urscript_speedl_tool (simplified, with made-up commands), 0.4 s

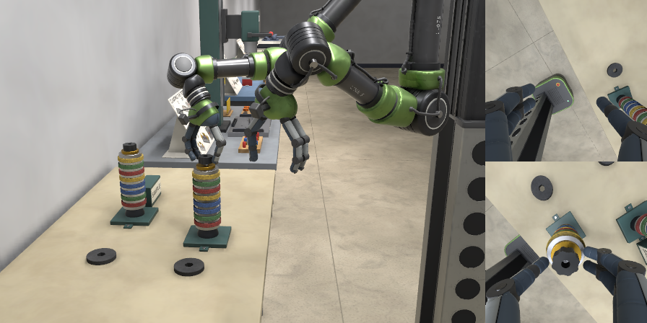R -105 388 1327, 0 100 -1, -82 0 57, 50, tips 0 -34 146, 12 33 146, -12 32 147. L 63 300 999, 0 100 1, -79 0 62, 90, tips 0 54 145, 12 -53 146, -12 -53 147. Base. Camera 631, 0 29 96, 100 1 0

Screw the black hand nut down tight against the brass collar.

right: speedl(in_tool([0.001, -0.001, -0.001, 0.00, 0.00, 0.00]), a=5)
right: rq_move(175)
right: set_thumb([0.000, 0.015, 0.000])
right: set_index([0.000, -0.010, 0.002])
right: set_middle([0.000, -0.013, 0.000])
left: speedl(in_tool([0.000, 0.000, 0.000, 0.00, 0.00, 0.00]), a=5)
left: rq_move(74)
left: set_thumb([0.000, 0.000, 0.000])
left: set_index([0.000, 0.000, 0.000])
left: set_middle([0.000, 0.000, 0.000])
set_base([0.000, 0.000, 0.000])
